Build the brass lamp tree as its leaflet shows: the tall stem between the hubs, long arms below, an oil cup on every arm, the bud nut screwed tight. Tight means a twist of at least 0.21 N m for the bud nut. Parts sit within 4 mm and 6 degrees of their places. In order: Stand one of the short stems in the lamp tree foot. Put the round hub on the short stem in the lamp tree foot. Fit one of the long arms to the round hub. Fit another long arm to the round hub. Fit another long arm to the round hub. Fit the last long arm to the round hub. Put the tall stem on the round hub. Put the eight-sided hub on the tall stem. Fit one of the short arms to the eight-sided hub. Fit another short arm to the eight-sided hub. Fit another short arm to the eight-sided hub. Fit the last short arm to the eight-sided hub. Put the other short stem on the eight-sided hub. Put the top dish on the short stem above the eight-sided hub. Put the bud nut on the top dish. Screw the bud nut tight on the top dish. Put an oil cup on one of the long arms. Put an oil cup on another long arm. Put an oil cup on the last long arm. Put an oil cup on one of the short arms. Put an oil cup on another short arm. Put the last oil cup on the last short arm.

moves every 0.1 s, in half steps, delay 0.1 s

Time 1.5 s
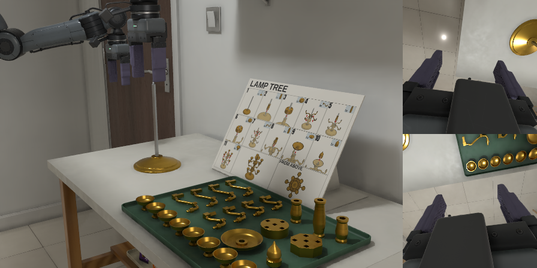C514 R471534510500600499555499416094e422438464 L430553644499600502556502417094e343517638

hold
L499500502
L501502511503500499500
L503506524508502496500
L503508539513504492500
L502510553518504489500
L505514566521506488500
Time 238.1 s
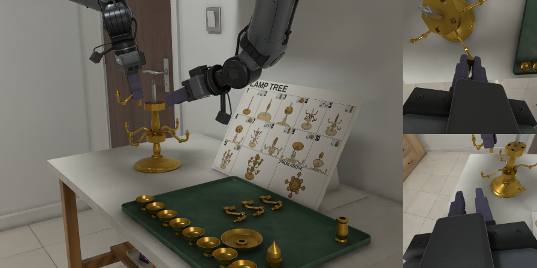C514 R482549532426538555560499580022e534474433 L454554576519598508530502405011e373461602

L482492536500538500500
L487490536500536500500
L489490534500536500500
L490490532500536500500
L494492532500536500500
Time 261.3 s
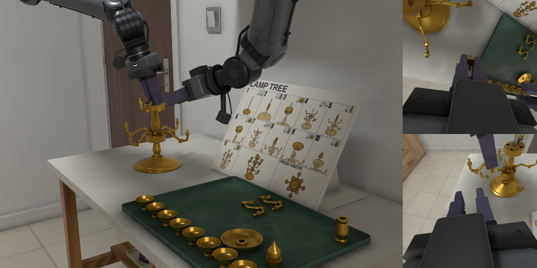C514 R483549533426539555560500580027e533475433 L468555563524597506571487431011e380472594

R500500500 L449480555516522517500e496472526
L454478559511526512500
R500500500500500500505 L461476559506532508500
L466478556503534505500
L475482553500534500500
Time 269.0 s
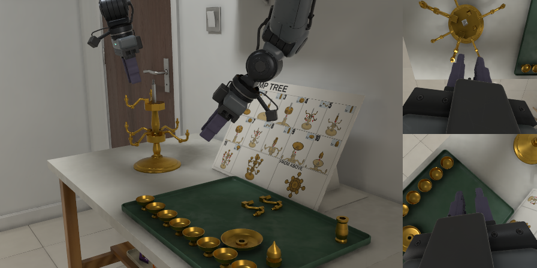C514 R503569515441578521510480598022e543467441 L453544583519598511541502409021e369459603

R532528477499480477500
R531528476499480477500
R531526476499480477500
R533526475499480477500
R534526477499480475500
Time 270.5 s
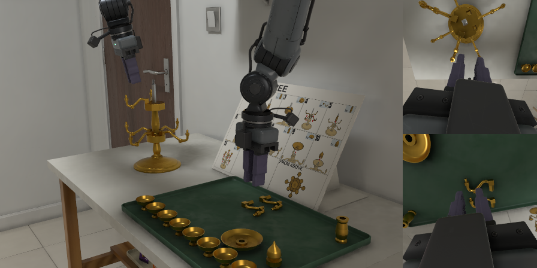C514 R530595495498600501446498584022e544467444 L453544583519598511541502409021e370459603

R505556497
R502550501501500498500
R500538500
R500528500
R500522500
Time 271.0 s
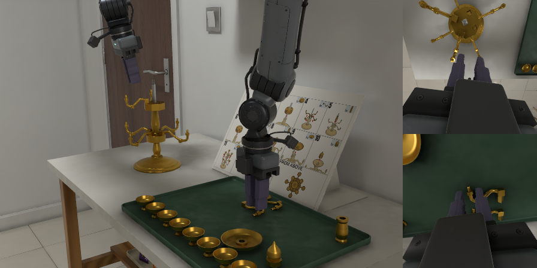C514 R530606494500600501445499584022e538473449 L453544583519598511541502409021e370459603

R500520500
R500516500
R500512500
R500506500
R500502500
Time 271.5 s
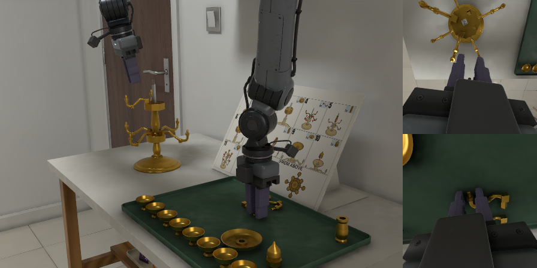C514 R530611495500600501445499584022e535476452 L453544583519598511541502409021e370459603

hold
hold
R500500500
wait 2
L504500495
L515500486497500497500
L528500471496500492500e506520487
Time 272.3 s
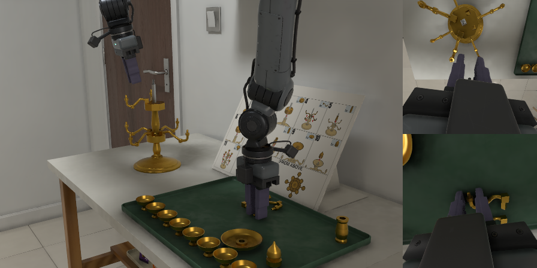C514 R530611494500600501445499584022e535476452 L453544582519598511541502409021e370459603

L538498457495498490500e506536475
L547496443491496489500e507548463
L554494439488494486500e507554452
L558492436486490483500e503560442
L553490437486486485500e500562431
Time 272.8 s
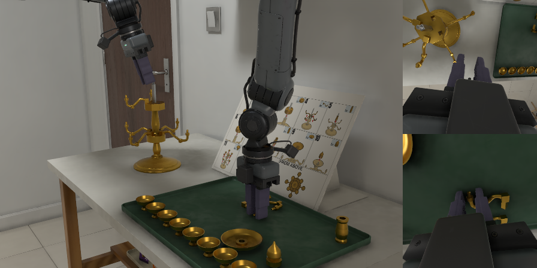C514 R530611494500600501445499584022e535476453 L467543567531595502545487412021e372473591

L548490441485482487500e498562420
L538490451485478487500e494556412
L527494460484474491500e489550409
L516498469485472495500e487542406
L507504479486474498500e484532409
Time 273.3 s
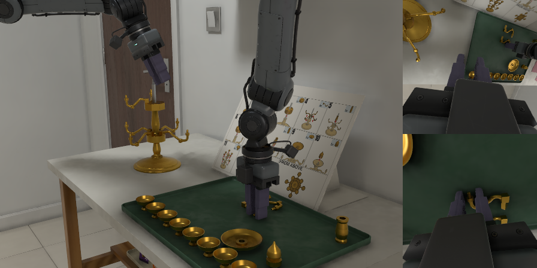C514 R531611494500600501445499584022e535476453 L477541554540592496561470427021e371488566

L496508486487476500500e484524417
L487510494489476501500e485518428
L485510495491480501500e485512441
L487510496493486502500e491506455
L492506500497492503500
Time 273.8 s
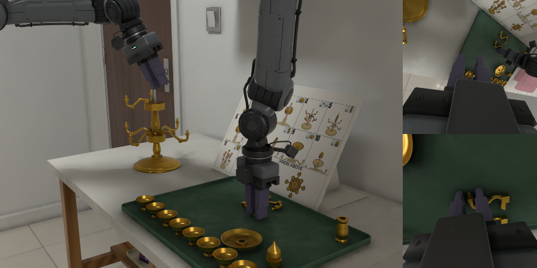C514 R530611494500600501445499584022e535477452 L474543552540592495574464443021e367492550

L496502501499496502500
hold
hold
hold
R498500499
R497502497
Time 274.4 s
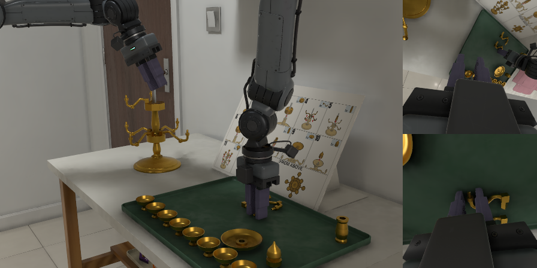C514 R530611494500600501445499584022e535477452 L473544552539592495576465445021e367493547

hold
hold
hold
R500500500500500500478
hold
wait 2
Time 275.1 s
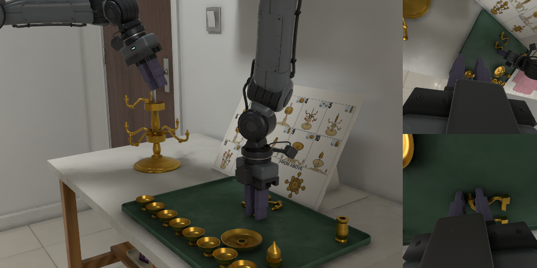C514 R530611494500600501445499584021e535477452 L473544552539592495576465445021e367493547

hold
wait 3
R500498500
R500494500
R502486501
R501474503 L500500500500500500505
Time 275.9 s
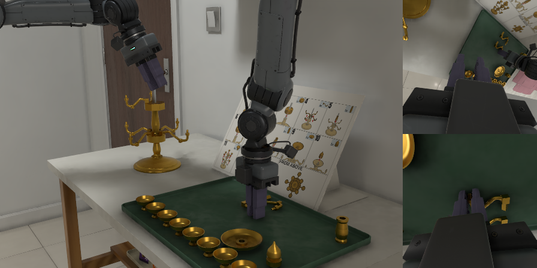C514 R530611494500600501445499584011e536476451 L473544552539592495576465445021e367493547

R499462502
R497456501 L500500500500500500503
R492456504500504506500
R484458510499508510500e519478493
R476464518499514516500
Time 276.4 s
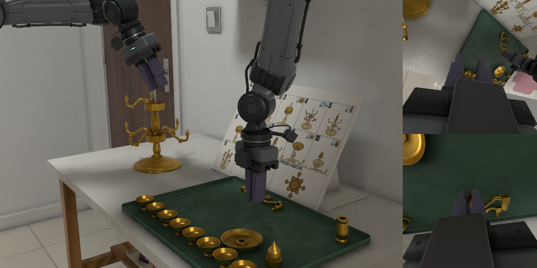C514 R529600495497600501447498585011e542470446 L473544552539592495576465445025e367492547

R468470522500518521500
R466470523501518523500
R466470523501518523500
R465472525501520523500
R463472526499520523500 L500500500500500500504
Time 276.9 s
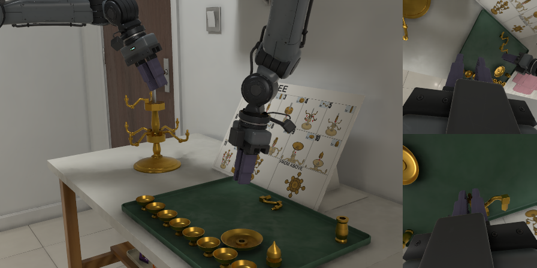C514 R520591501478597504464488592011e543468446 L473544552539592495576465445024e366492547

R464472527499520523500
R464472527501520523500
R465470525501518523500
R465470525501518523500 L500500500500500500504
R466470527501520523500 L502500501500500500497
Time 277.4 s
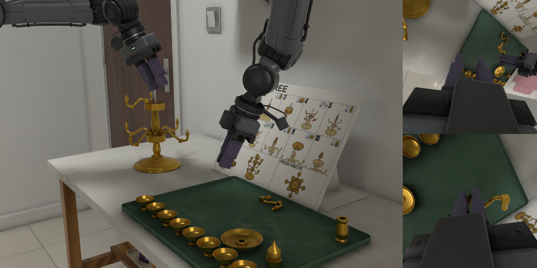C514 R510582509458590510485482597011e542469446 L473544552539592495576465445028e366492547

R464470527501520523500
R466468527501520523500
R464470527501520523500
R467470525501520523500
R467470525501520523500
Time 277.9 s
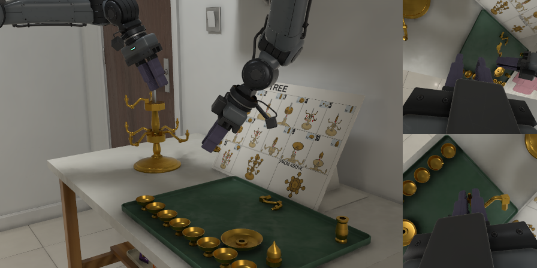C514 R501574516442579521509481598011e541470444 L473544552539592495576465445025e367492547

R467468525501518523500
R466468527501518523500
R468468528501520523500
R468468528501520523500
R469470526501520523500
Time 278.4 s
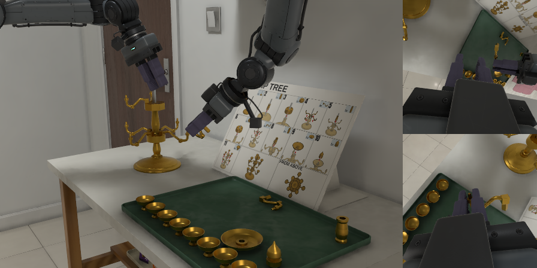C514 R492565524431564533531485594011e538473441 L473544552539592495576465445025e367492547

R468468528501520523500
R469468526501520523500
R469470526501520523500
R468470528501520523500
R470472530500518521500
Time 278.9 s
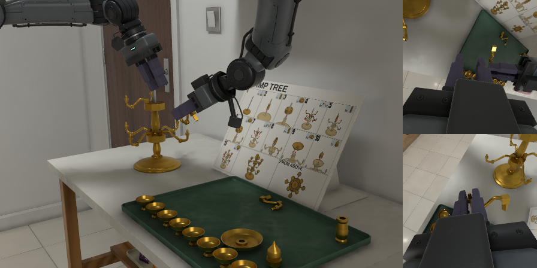C514 R484557530426549546549492587011e533476438 L473544552539592495576465445025e367492547

R468482530501514517500
R464494529500510513500
R463506526500506506500
R464512527
R472512523
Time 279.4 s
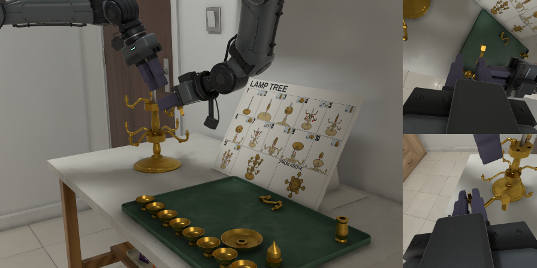C514 R475554539426539555560500580011e527481438 L473544552539592495576465445025e367492547

R480510517
R489508507
R495502503
R497500501
hold
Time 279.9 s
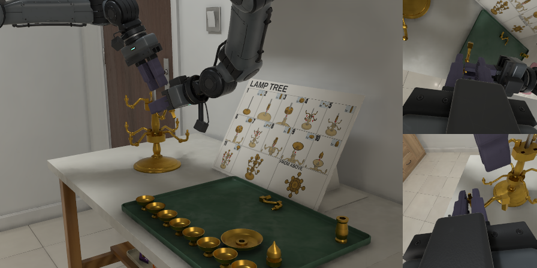C514 R470556542426539555560500580011e524483442 L473544552539592495576465445025e367492547

hold
hold
L500502500
L500504500
L503508499
L506516500
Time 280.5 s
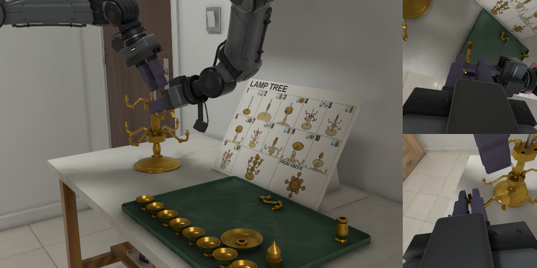C514 R470556542426539555560500580011e524484442 L473545552539592495576465445025e367492548

L511524499500498500500
L513530500
L515534498
L515534500501498498500
L515532498
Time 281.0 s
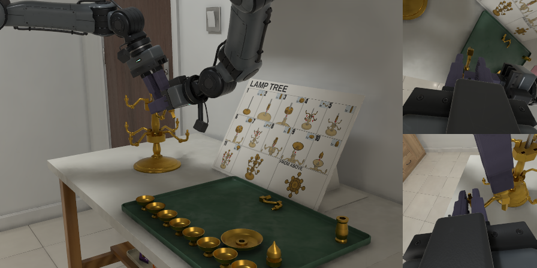C514 R470556542426539555560500580011e524484442 L477553552540592495576464446025e368492550

L511532497
L511526499
L508518500500498500500
L504510499
L503504499
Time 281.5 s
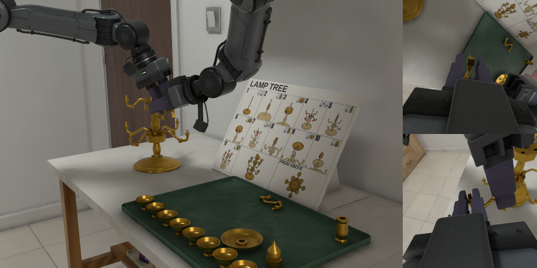C514 R470556542426539555560500580011e524484442 L480559551540592496577464447025e370492551

hold
hold
L500500500500500500475
hold
hold
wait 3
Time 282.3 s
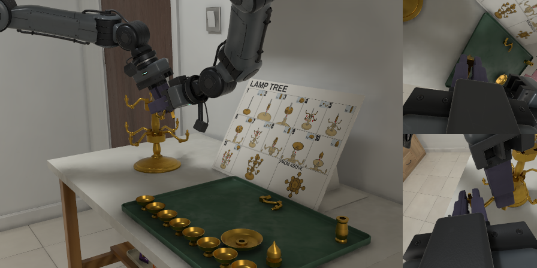C514 R470556542426539555560500580011e524484442 L480560551540592496577464447011e370492551

hold
hold
R500500500500500500514
R500500500500500500509
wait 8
R503500499
R503498497
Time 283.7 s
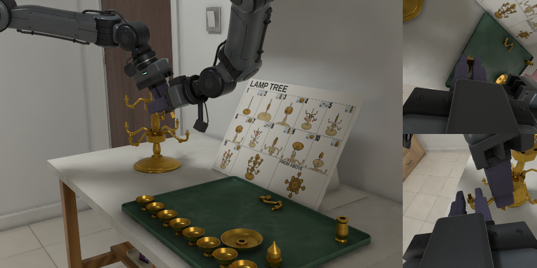C514 R470556542426539555560500580020e524483442 L480560551540592496577464447011e370492551

R511494493
R519490487500500500504
R527488481
R535486475
R536482473
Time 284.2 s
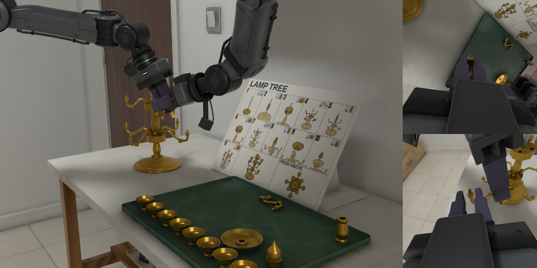C514 R474554539426539555560500580020e526482439 L480560551540592496577464447011e370492551

R536480473500500500505 L501500503499498502500
R527484479 L501498509501494504500
R521490486500500500497 L503496516502488507500
R511494493 L505494525505480512500
R506496495 L504492533507474517500
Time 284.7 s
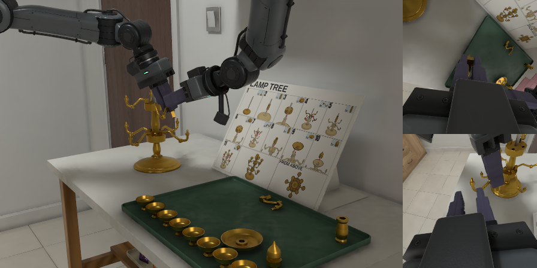C514 R482550533426539555560500580025e530477433 L480559553537593498581467451011e372493550

L508488536507472519500
L507488538507470519500
L507490538509470519500
L505490537509470519500
L505488537507470519500
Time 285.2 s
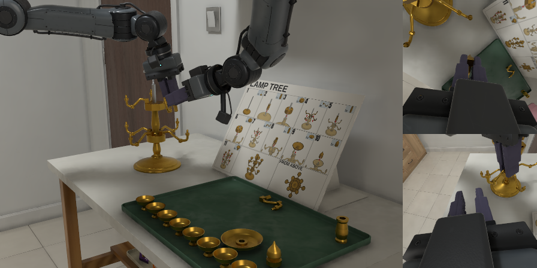C514 R483549533426539555560500580022e531476432 L482557563519597513595485473011e382494550

L503488537507470519500
L504488533506468514500
L503490530503466509500
L499492529502466507500
L498490527501466504500
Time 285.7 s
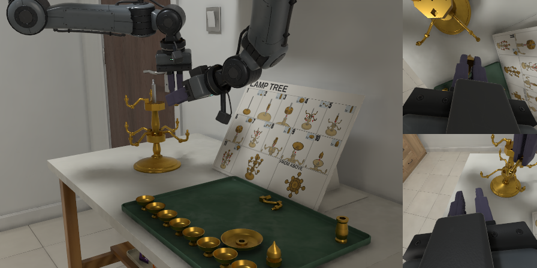C514 R483549533426539555560500580022e531476432 L483554573497598520600501507011e394494553

L501490525500464500500
L501492525500464500500
L498492527500464500500
L499490525500464500500
L499490523502464501500
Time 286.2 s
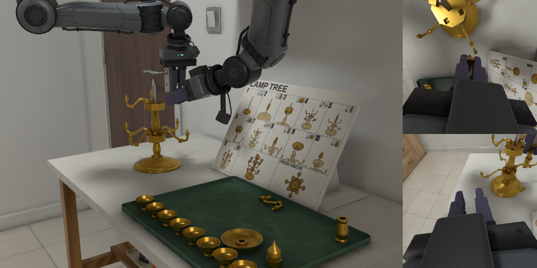C514 R483549533426539555560500580022e531476432 L483551581490598518591502541011e399494553

L499492523502464501500
L496492520500464500500
L497492518500464500500
L497494516500464500500
L497494516500464500500
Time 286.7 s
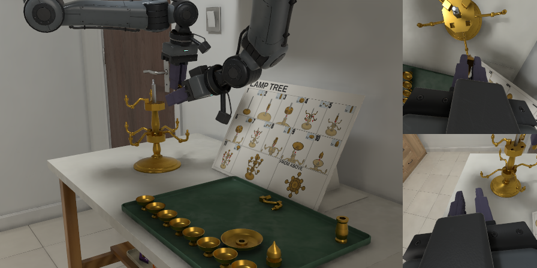C514 R483549533426539555560500580022e531476432 L482549586484598514574502567011e402493554

L497494516500464500500
L499494516500464500500
L499494516500464500500
L495496515500464500500
L496496513500464500500
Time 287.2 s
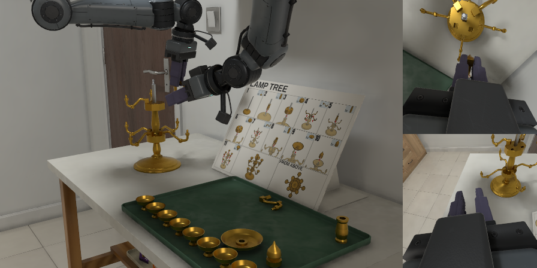C514 R483549533426539555560500580022e531476432 L481548591480598507543502590011e407492556

L498498514500464500500
L496498513500464500500
L494500513500464500500
L496500511500464500500
L496500511500464500500
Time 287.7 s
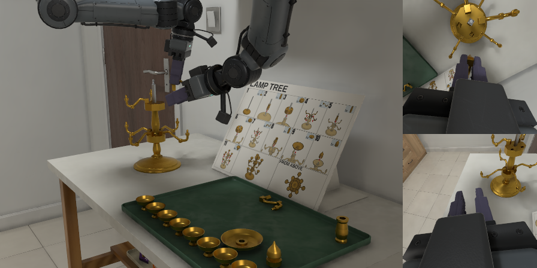C514 R483549533426539555560500580022e531476432 L480547594479598499509503600011e410491557

L496500511500464500500
L491502510500468500500
L484508505502476501500
L475516499501484503500
L472522496500492500500
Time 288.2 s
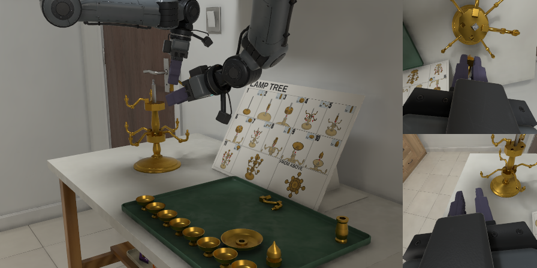C514 R483549533426539555560500580022e531476432 L478548596480598494481502598011e410491557

L472524496500496500500
L476522495
L486516498500500500500
hold
L498504499
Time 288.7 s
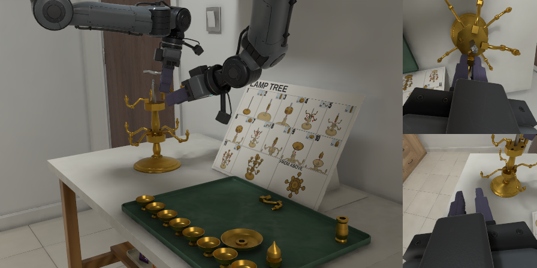C514 R483549533426539555560500580022e531476432 L471554595480598493477502597011e406492554

hold
hold
hold
hold
L496500499
L494502498
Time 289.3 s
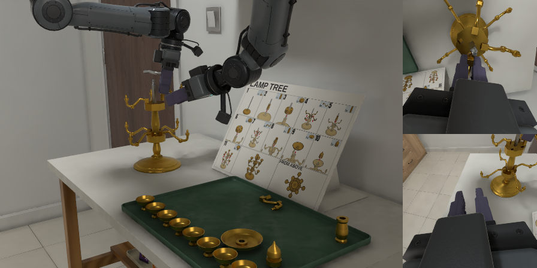C514 R483549533426539555560500580022e531476432 L471554595480598493477502597011e405492554

L496504499
L500504500
L502504501
L500504500
L500504500
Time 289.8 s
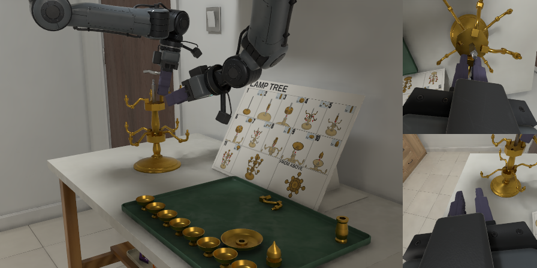C514 R483549533426539555560500580022e531476432 L470556595480598493477502597011e405493554

L501504498
L500504500
L500504500
L500504500
L500504500
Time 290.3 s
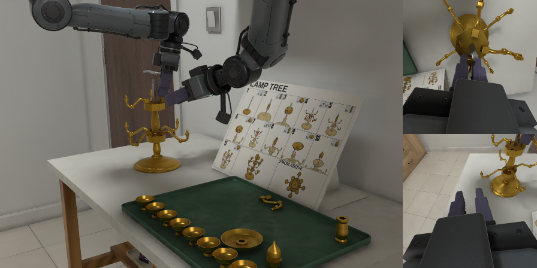C514 R483549533426539555560500580022e531476432 L470557595480598493477502597011e406493553

L500504500
L500504500
L500504500
L500504500
L500504500
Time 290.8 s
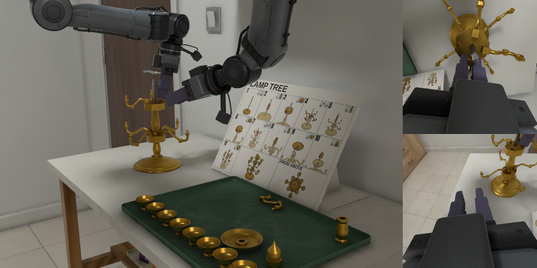C514 R483549533426539555560500580022e531476432 L470558595480598493477502597011e406493553

L500504500
L500504500
L500504500
L500504500
L500504500
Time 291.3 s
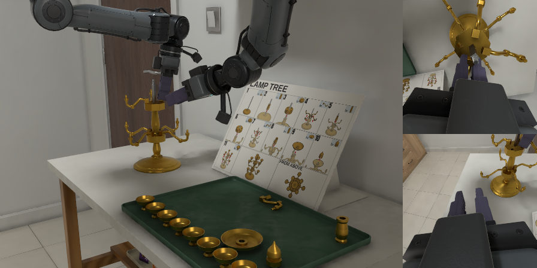C514 R483549533426539555560500580022e531476432 L470559595480598493477502597011e406493553

L500504500
L500504500
L500504500
L500504500
L498506499
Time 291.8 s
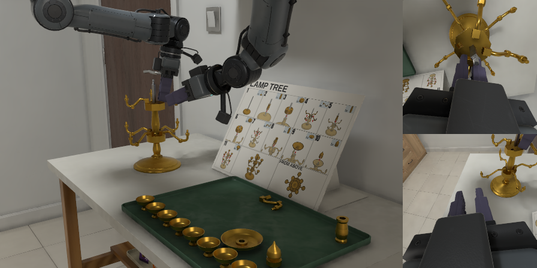C514 R483549533426539555560500580022e531476432 L470560595480598493477502597011e407492552

L500500500
hold
L500500500
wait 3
L500500500500500500514
L500500500500500500510
hold
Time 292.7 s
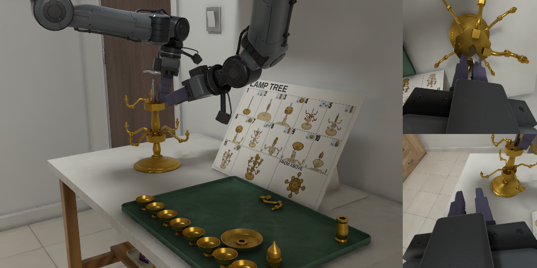C514 R483549533426539555560500580022e531476432 L470560595480598493477502597011e407493552

hold
hold
hold
hold
hold
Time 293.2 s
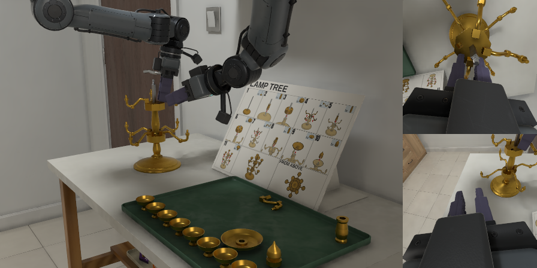C514 R483549533426539555560500580022e531476432 L470560595480598493477502597021e407493552

hold
R503502499501498498500 L500496500
R510508495500494494500 L500488500
R518514491499490489500 L502480501
R528520486499486483500 L508470500
R533526481500484479500 L516462503501502498500
R536528480501482477500 L524460505499508497500
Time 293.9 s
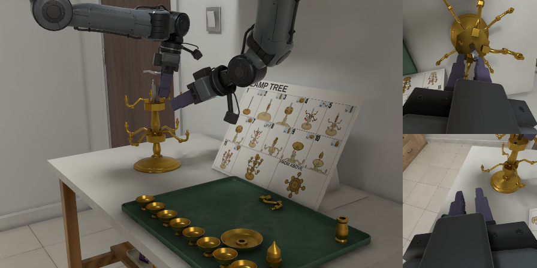C514 R487553530426547548552494585022e535474435 L471555595480598493477502597021e406492554

R536528478499480477500 L529462507499512497500
R538528478499478477500 L532470504501518498500
R538528478499480477500 L528480498501524498500
R536528480499480477500 L517490493500528500500
R536530478499480477500 L509494490500530500500
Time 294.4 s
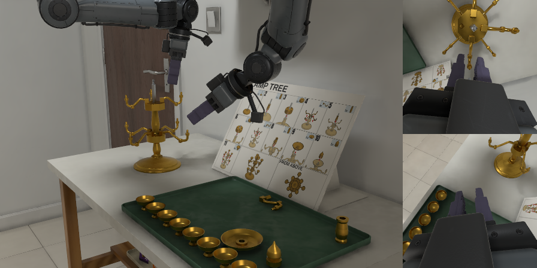C514 R496560525430561536535486593022e539471439 L478547596481598496491502600021e409491557

R539528481499480477500 L507496490500530500500
R540528479499480475500 L504500487500530500500
R539528481499480475500 L504500487500532500500
R538528478499480477500 L505498485500532500500
R538528478499480477500 L506498487498530499500
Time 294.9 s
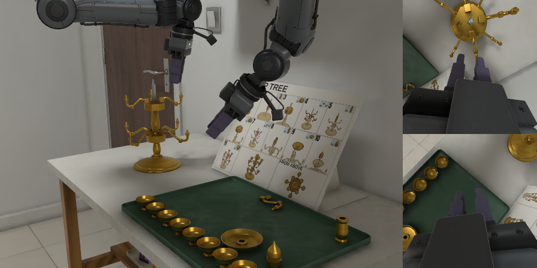C514 R508569518441578521510481598022e543467445 L481546592481598503524502597021e408491556

R540530479499480477500 L504498487498530499500
R539528481499480477500 L503498484500532500500
R540526479499480475500 L501498484500532500500
R542526480499480475500 L503498482500530500500
R541528481499480477500 L502500482500530500500
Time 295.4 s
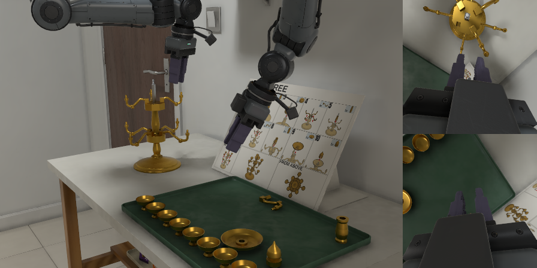C514 R519577512458590511486482597022e545466447 L482545588482598508552503585021e405492555

R541526483499480477500 L501500484500530500500
R541526483499480477500 L501498484500530500500
R541526481499480475500 L501498484500532500500
R541524481499480475500 L502500482500532500500
R541524481499480477500 L500500481498530499500
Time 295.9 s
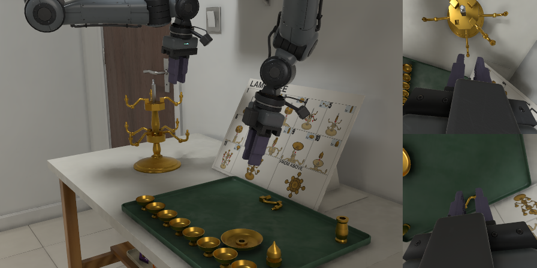C514 R529584507476597504466488593022e546465449 L482545584485598513573502568021e402493554

R541526481499480477500 L500498481498530499500
R538530485501482477500 L498498480500532500500
R534536485502484482500 L496500480500532500500
R523548488500488487500 L494500477500530500500
R514556494499494491500 L494498477500530500500
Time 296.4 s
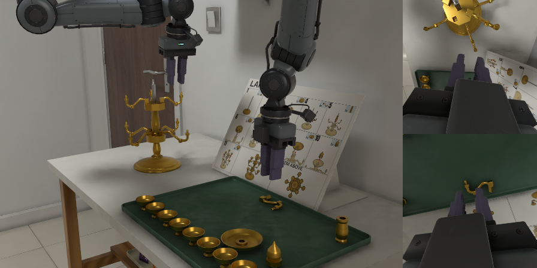C514 R541593502497600501447498585022e544468451 L482545578490598516592503540021e396494552

R504556499 L494498477500532500500
R500548500501500498500 L494498477500530500500
R500538500 L494498477501530498500
R500528500 L494500477499530497500
R500522500 L494498477499530497500
